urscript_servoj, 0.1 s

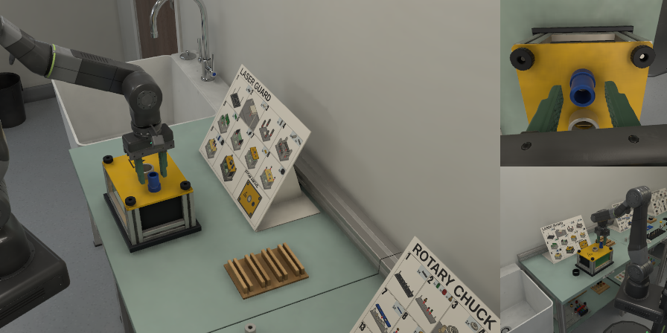R joints 22 18 98 0 64 84, 396 -207 1055, 0 0 -100, -96 28 0, 46. Torso joints 477. Base. Camera -313 -1235 1923, 59 58 -57, 69 -72 -1
servoj([0.3850, 0.3178, 1.7056, 0.0016, 1.1191, 1.4684])
rq_move(148)
set_torso([0.477])
set_base([0.000, 0.000, 0.0000])

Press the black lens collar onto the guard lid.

servoj([0.3314, 0.2834, 1.6725, 0.0020, 1.1874, 1.5220])
rq_move(115)
set_base([0.000, 0.000, -0.0001])
